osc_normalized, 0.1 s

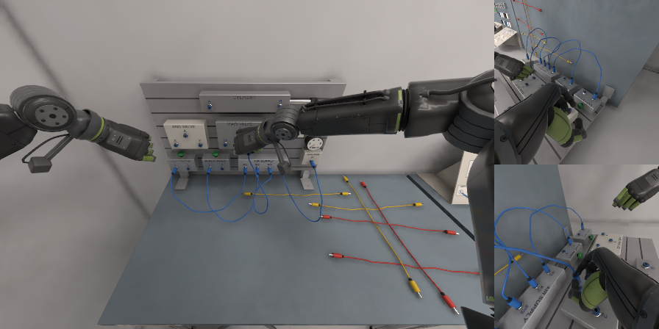R 580 -2 1097, 68 -6 -73, -6 99 -14, 2, tips 18 34 106, 19 57 108, 6 45 64, -10 43 56, -22 41 52. L 518 329 1144, 73 29 -61, 7 86 50, 13, tips 18 -27 107, 17 -67 108, 6 -44 75, -10 -40 66, -21 -39 60. Base. Head 0 40. Camera 108 2 1438, 76 0 -65, 0 -100 0

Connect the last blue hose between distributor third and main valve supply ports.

[0.013, -0.002, -0.002, -0.001, 0.030, 0.005, 1.00, 0.000, 0.000, 0.000, 0.000, 0.000, 0.000, 0.000, 0.000, 0.000, 0.000, 0.000, 0.000, 0.000, 0.000, 0.000, 0.000, 0.000, 0.000, 0.000, 0.000, 0.000, 0.72, 0.000, 0.000, 0.000, 0.000, 0.000, 0.000, 0.000, 0.000, 0.000, 0.000, 0.000, 0.000, 0.000, 0.000, 0.000, 0.000, 0.000, 0.000, 0.000, 0.000]
